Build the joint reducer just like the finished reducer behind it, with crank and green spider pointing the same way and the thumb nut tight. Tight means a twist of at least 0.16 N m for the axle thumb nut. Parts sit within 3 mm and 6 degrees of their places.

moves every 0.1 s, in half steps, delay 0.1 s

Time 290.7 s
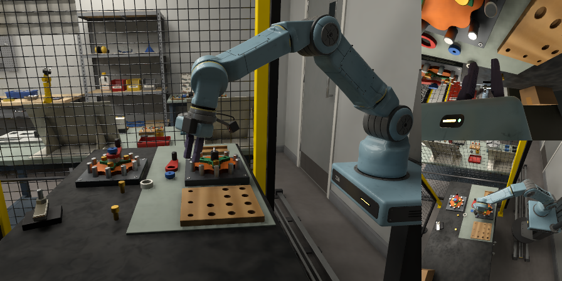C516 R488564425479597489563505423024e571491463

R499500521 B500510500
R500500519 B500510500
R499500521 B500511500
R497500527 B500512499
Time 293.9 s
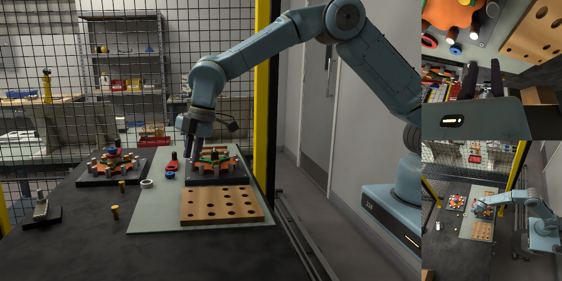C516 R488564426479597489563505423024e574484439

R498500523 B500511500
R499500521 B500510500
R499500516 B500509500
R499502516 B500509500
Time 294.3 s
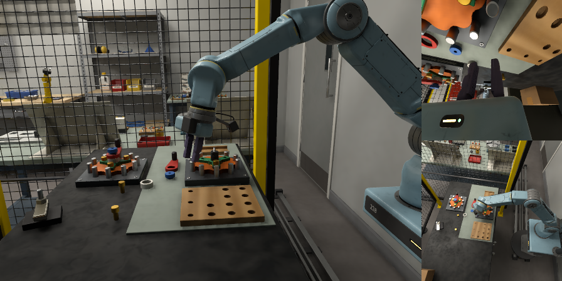C516 R488564426479597489563505423024e574484437

R499500516 B500508500
R500500513e501498498 B500507500
R500500513e501498496 B500506499
R499500510e501500503 B500505499
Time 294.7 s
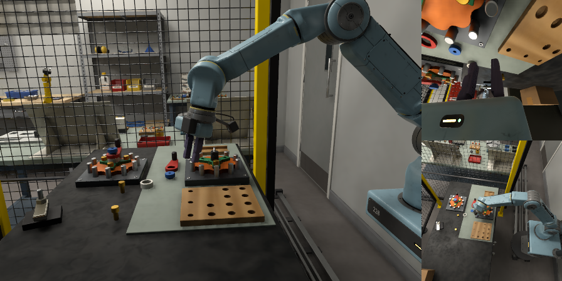C516 R488564426479597489563505423024e575484434

R499500508 B500504500
R500500506
hold
hold
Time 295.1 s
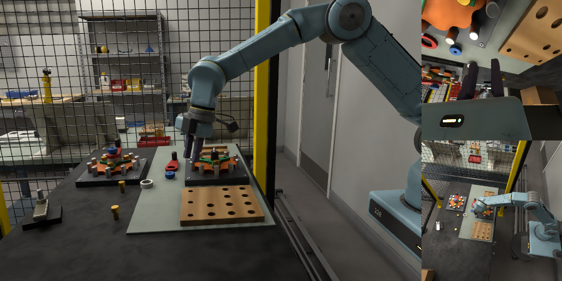C516 R488564426479597489563505422024e575484434

R499500502
hold
hold
hold
R497500497
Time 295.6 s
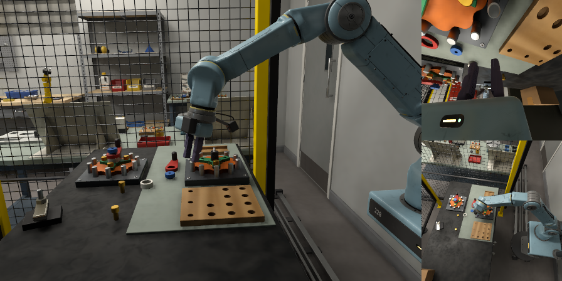C516 R488564427479597489563505422024e575484434

R494500494499502502500
R487502487497506503500
R482502479496508505500
R474502470496508507500
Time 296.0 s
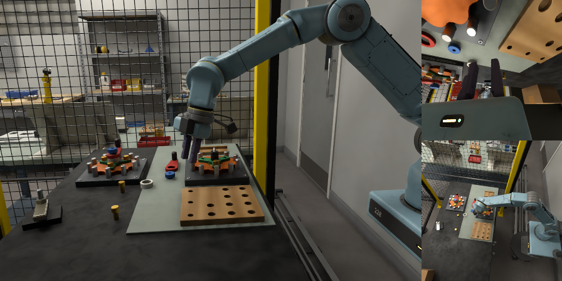C516 R485564424477597488560505420024e573485433

R469502462493510508500
R462504457492514510500
R459506452492516510500
R457504451492516512500
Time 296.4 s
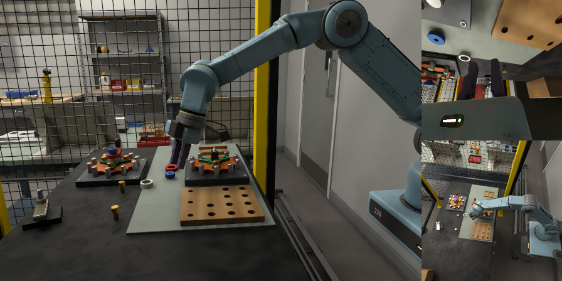C516 R478565415469594486552504415024e570489428

R457504451490516511504
R457502453490514511500
R455504453492514512500
R455506453492514510497
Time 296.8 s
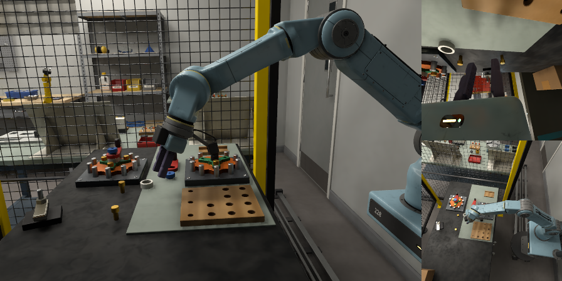C516 R468565404460590484542502409028e566495423

R454510455493514508500
R451516458493510508500
R452520460496508507500
R458522469
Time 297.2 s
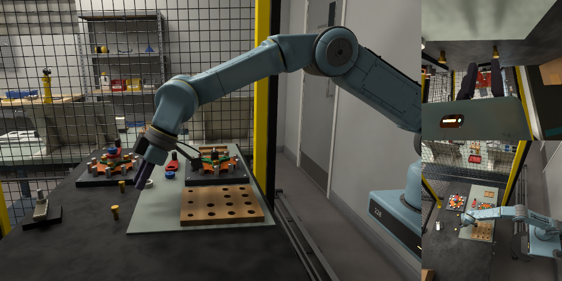C516 R458569395454587483534500406025e560505416

R465522473
R472520478
R478516484
R484510490
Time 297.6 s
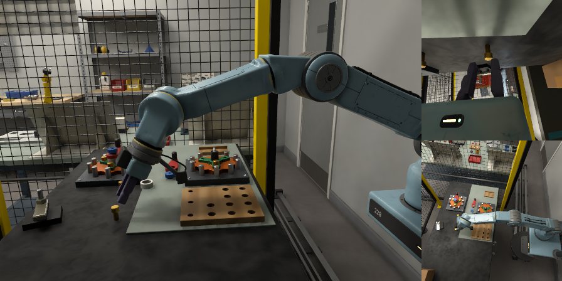C516 R451573390453587483534500406025e555516413

R491506495
R495502496
hold
hold
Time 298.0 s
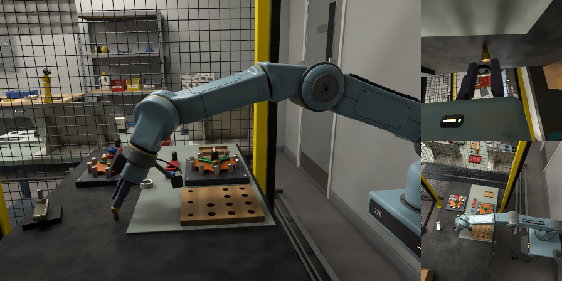C516 R450574389453587483534500406025e554518412

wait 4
R500502500
R500504500
R498506499
R494508498
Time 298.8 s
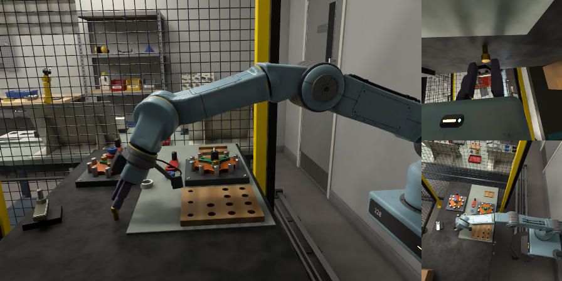C516 R450574389453587483534500406025e553519412

R492512499
R494514500
R494512500
R496510499
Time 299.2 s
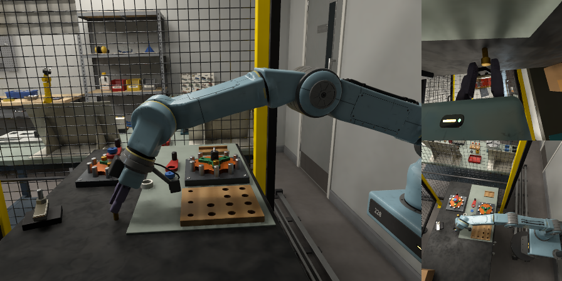C516 R449577389453587483534500406025e552522412

R496506499
R498502499
hold
R500502500500500500474
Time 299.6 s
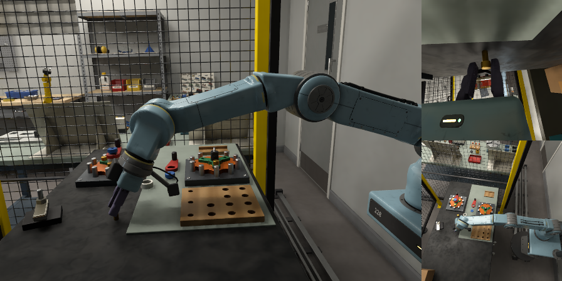C516 R448578389453587483534500406025e552523412

hold
hold
hold
hold
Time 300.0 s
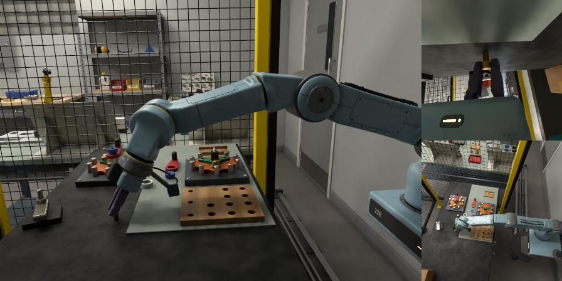C516 R448578389453587483534500406015e552524412

hold
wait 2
R502496501
R502492501
R502486501
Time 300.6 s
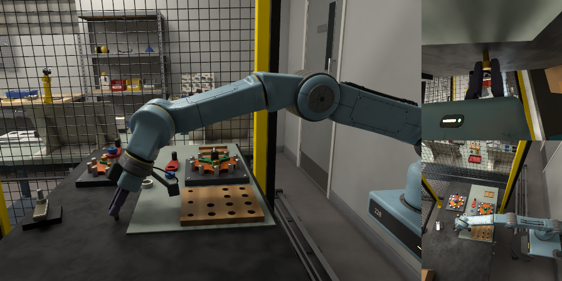C516 R448577389453587483534500406014e552523412

R504480501
R508474503
R511470506
R518470510
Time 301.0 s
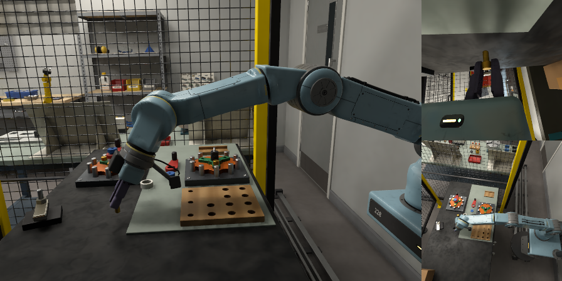C516 R450572390453587483534500406014e554518413

R524472517500498500500
R530478523
R529486527501498498500
R531490528
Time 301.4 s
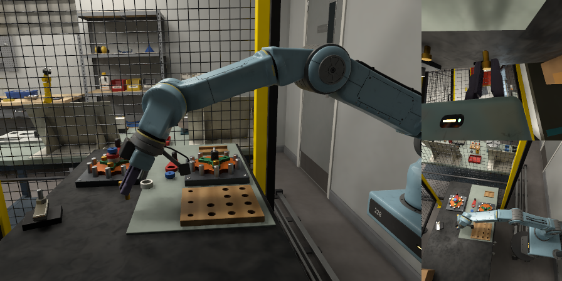C516 R455567394453587483535500406014e558507416

R531490526500496500500
R533488526500496500500
R533490528
R531490526501498498500
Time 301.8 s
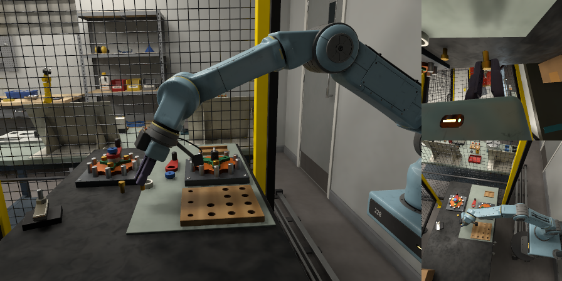C516 R462565400454587482537500407014e564498421

R531490528501498498500
R533490528500496500500
R533492526
R533490526501498498500
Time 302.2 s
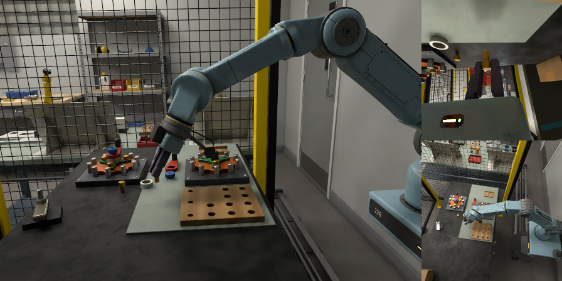C516 R469563406454587481539500408014e569491425

R532492524501498498500
R532492524499496497500
R533492526
R533492528500496500500
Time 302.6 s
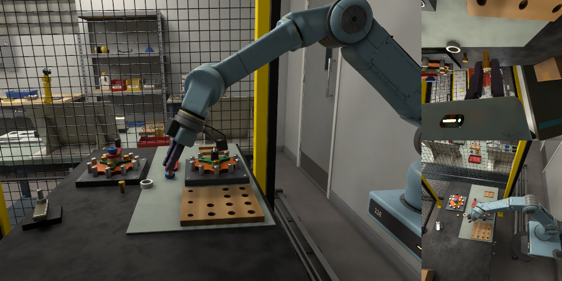C516 R476561411456587480540499408014e574485430

R534494524
R533496526501496498500
R533496526
R533498526501496498500
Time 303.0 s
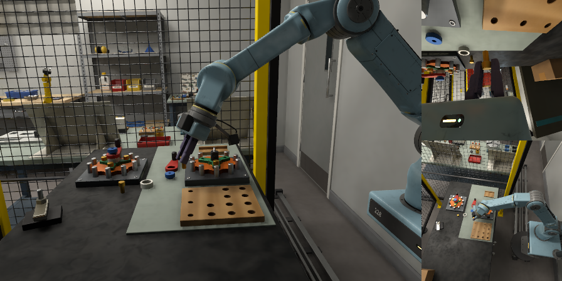C516 R484560417457588479543499410014e579480435

R534496524
R533498526501496498500
R533498526501494498500
R533500528
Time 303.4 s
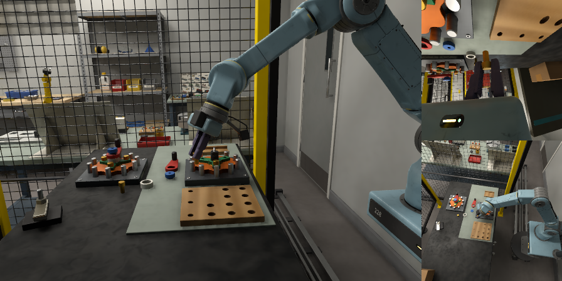C516 R491560423458588478546500411014e584476439

R534500524498496499500
R534500524500496500500
R533500526501496498500
R533500526501496498500
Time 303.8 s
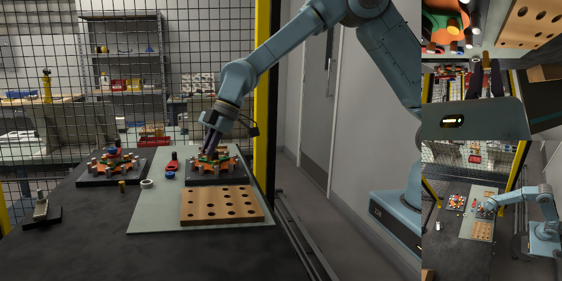C516 R498560428459588477548499412014e589473444

R531500528501496498500
R530500529500496500500
R528502531498496499500
R524502534499496497500
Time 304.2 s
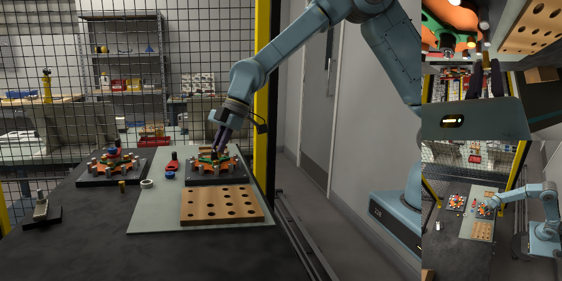C516 R505560434460588476551499414014e594471448

R519504536
R514506539500498500500
R511508542
R507508542
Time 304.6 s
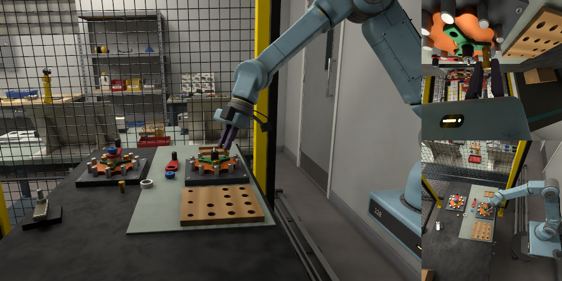C516 R508561443461589475552499415014e596471453

R505506542
R501508539
R498512531
R495516520
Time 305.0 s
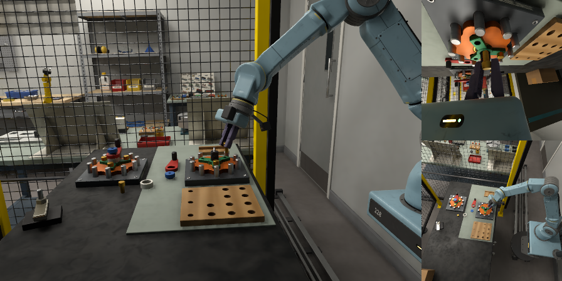C516 R509563451461589475552498415014e596472458

R497516509
R499512504502500501500
R499508502
hold
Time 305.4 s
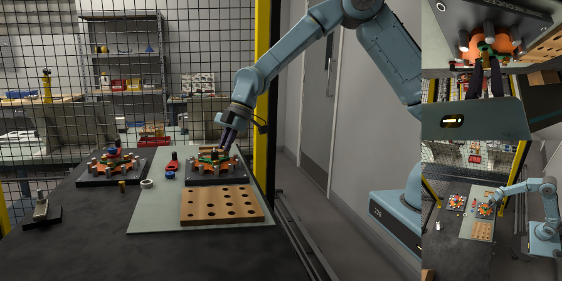C516 R508566452461589475552499415014e595474459

hold
R500500500
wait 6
R500502500
R500504500
R501506498
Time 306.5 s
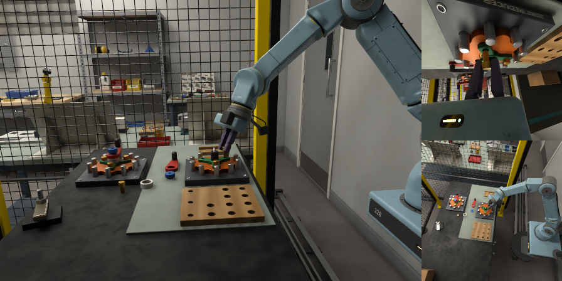C516 R508567452461589475552499415014e594474459

R501508498
R500508500
R500508500
R500508500
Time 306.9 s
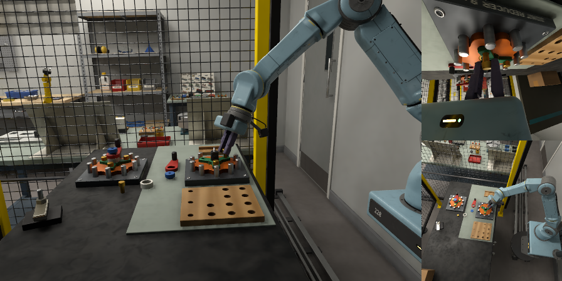C516 R508568452461589475552499415014e594474460

R500506500
R500506500
R499504502
R500504500
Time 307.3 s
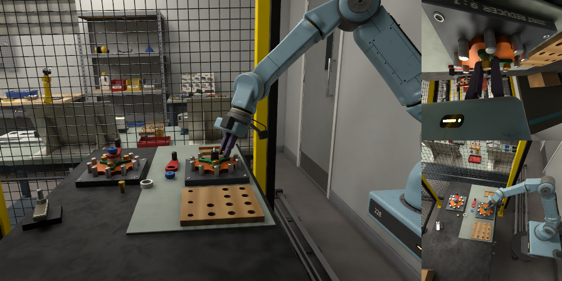C516 R508570452461589475552499415014e593475460

R500502500
hold
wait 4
R500500500500500500514
R500500500500500500511
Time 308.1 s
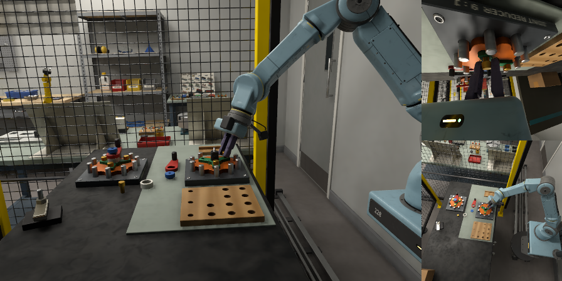C516 R508570452461589475552499415016e593475460

hold
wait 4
R501498498
R501494498
R501490498
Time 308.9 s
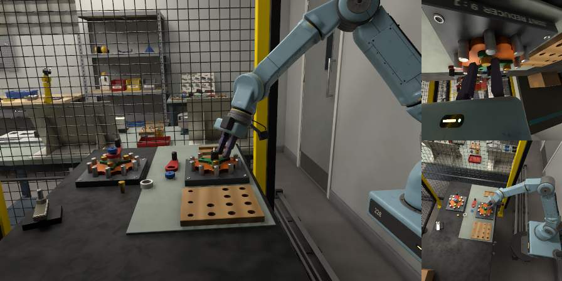C516 R508570452461589475552499415025e593475460

R500480500
R501468498
R499456497
R491450495500502500500
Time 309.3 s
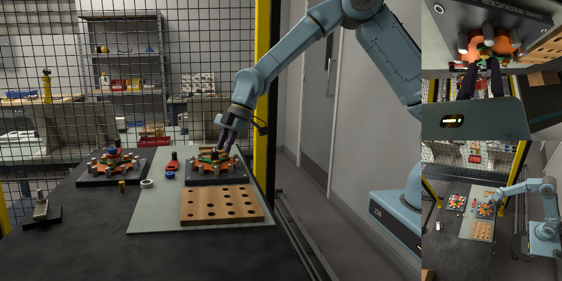C516 R508564452461589475552499415025e596472458

R467464484499510502500
R448484474499516502500
R438496466499520502500
R436498465499520502500
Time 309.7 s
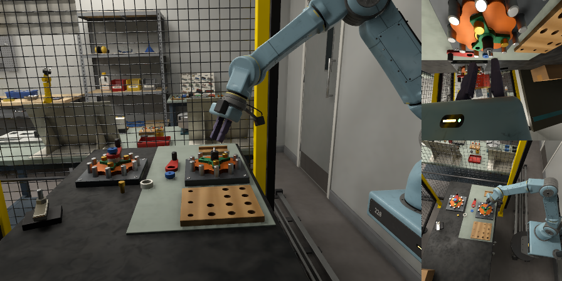C516 R500558448458588478545499411025e592473452

R437500463499520502500
R433502462501520504500
R432502464501520504500
R433502466501520504500
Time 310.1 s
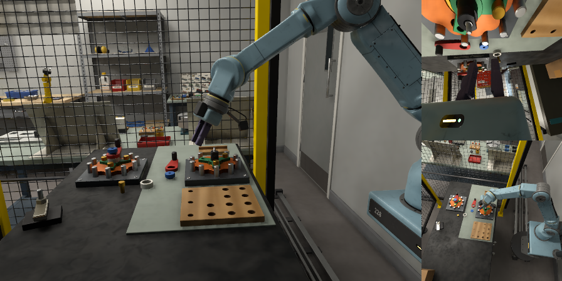C516 R486558440454587485531500405025e582479443

R436508470499518502500
R439512468499518502500
R441516469501520504500
R441520469501518504500
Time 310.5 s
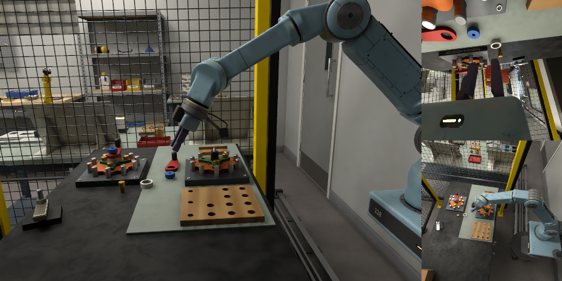C516 R472560433451587491517500401025e572487433

R439522468499518502500
R436524470499518502500
R436524470501518504500
R437524474501516504500
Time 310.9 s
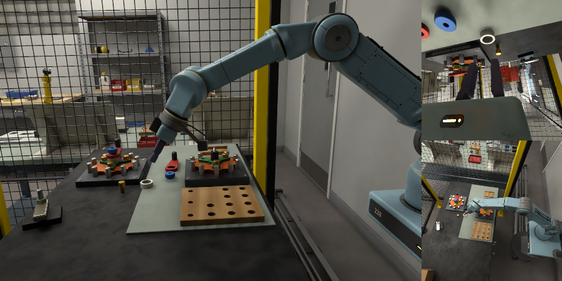C516 R459565426448586498504500400025e562499424

R444528479499512502500
R455530484500508500500
R465526490
R473522493
